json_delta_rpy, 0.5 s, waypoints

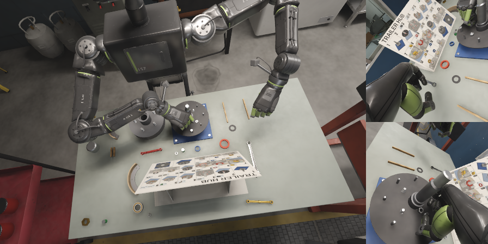R 276 86 937, -3 4 -100, 45 89 2, 12, tips 17 28 106, 18 66 108, 7 43 74, -10 41 66, -21 40 59. L 318 403 1015, 1 1 -100, -76 65 0, 8, tips 18 -30 106, 18 -63 108, 7 -43 74, -10 -40 66, -22 -39 60. Base. Camera 646 126 1761, -41 -5 -91, 13 98 -11

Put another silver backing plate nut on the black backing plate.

{"right": {"position": {"x": -9.6, "y": 3.3, "z": -2.0}, "rotation": {"roll": 0.1, "pitch": 1.3, "yaw": -28.1}, "thumb": {"thumb_x": 0.4, "thumb_y": -0.4, "thumb_z": 0.1}, "index": {"index_x": 0.0, "index_y": 0.1, "index_z": 0.0}, "middle": {"middle_x": 0.0, "middle_y": 0.0, "middle_z": -0.7}, "ring": {"ring_x": 0.0, "ring_y": 0.0, "ring_z": 0.2}, "little": {"little_x": 0.3, "little_y": 0.0, "little_z": 0.0}}, "left": {"position": {"x": 1.0, "y": -0.2, "z": 0.3}, "rotation": {"roll": -0.2, "pitch": 0.1, "yaw": 0.0}, "thumb": {"thumb_x": 0.0, "thumb_y": -1.1, "thumb_z": -0.5}, "index": {"index_x": 0.4, "index_y": 0.8, "index_z": -0.5}, "middle": {"middle_x": 0.0, "middle_y": 0.0, "middle_z": 0.1}, "ring": {"ring_x": -0.2, "ring_y": -0.1, "ring_z": -0.3}, "little": {"little_x": 0.6, "little_y": 0.0, "little_z": -0.7}}, "base": {"forward": 0.0, "left": 0.1, "turn_left": 0.0}}
